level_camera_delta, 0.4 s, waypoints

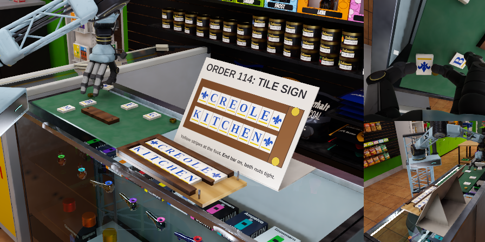R -311 627 1854, -3 100 -7, -46 -7 -89, 32, tips 0 -29 158, 30 102 173, 0 26 160, -30 102 173. Camera 678, 0 39 92, 100 -1 0

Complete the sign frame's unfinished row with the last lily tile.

R545474414500524500485t500504499i500496503m500495498r500496502
